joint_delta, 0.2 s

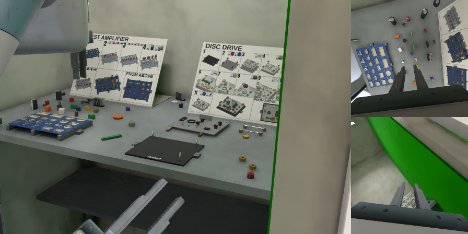R joints -39 37 -36 99 23 74 -148, 220 -214 170, 81 36 46, 59 -43 -69, 30. L joints 53 105 -100 84 109 -46 -77, 204 809 153, 0 -1 -100, 74 68 -1, 28. Torso joints 930. Base. Camera 23 -802 512, 32 89 -31, 94 -33 1

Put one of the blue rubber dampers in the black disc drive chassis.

L514459437402580525403500 B500500500
